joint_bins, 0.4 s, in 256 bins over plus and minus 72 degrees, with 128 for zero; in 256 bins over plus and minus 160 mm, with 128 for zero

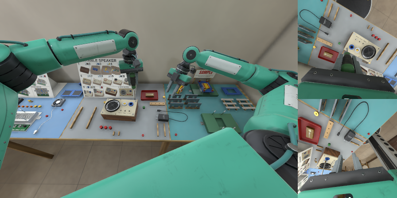R joints 75 70 -69 117 112 -86 -62, 461 -282 213, -15 42 -90, -94 -34 0, 31. L joints 103 3 -96 78 108 -91 -111, 567 -96 255, -9 4 -100, 9 99 3, 29. Torso joints 626. Base. Head -20 49. Camera 129 -29 612, 62 -23 -75, -34 -94 0

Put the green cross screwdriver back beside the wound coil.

121 116 132 115 153 141 121 69 130 128 125 128 140 129 178 0 128 128 128 128 128 128
